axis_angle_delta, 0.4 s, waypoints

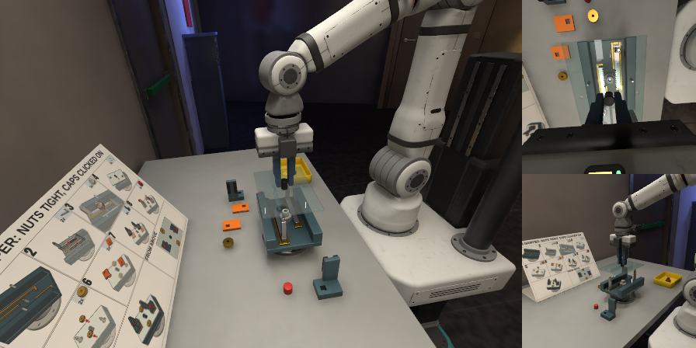R 381 53 180, 0 1 -100, -100 0 0, 17. Base. Camera 481 508 474, -9 -86 -51, -99 14 -6

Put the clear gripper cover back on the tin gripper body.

position: -0.3 -0.4 -0.2; rotation: -0.79 0.59 0.13 0.2; gripper: 0.0
